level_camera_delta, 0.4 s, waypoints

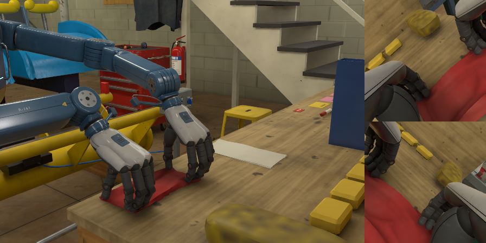R -124 465 887, 6 100 -2, 88 -6 -47, 86, tips 14 -25 171, 30 81 178, 6 82 177, -18 83 173, -40 86 155. L -4 461 1056, -6 100 6, -69 -9 72, 72, tips 21 -9 176, 30 -102 178, 6 -103 177, -17 -105 172, -39 -108 155. Camera 1345, 0 28 96, 100 1 0

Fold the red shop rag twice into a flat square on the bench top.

R499505500500500500501t500500500i500501500m500501501 L498508502492500493502t500499500i500498500m500499501
